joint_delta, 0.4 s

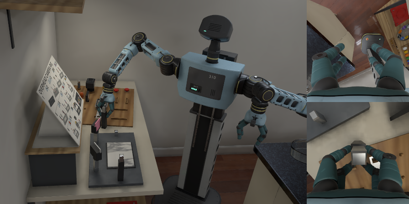R joints 62 123 -97 118 -85 43 -112, 256 -524 85, 23 5 -97, 22 -98 0, 25, tips 19 -20 132, 19 22 131, -19 9 132, -19 -6 132. L joints 82 78 -61 126 -78 108 -41, 361 300 300, 0 0 -100, 0 -100 0, 60, tips 19 38 131, 19 -38 131, -19 -37 131, -19 38 131. Torso joints 727. Base. Camera 1510 353 978, -81 -37 -46, -46 89 9

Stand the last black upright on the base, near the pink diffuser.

R501515518509511519495478t500533482i500455471m500458464r500542462 L500500500500500500500501t500500500i500501500m500500500r500500500 B500500500
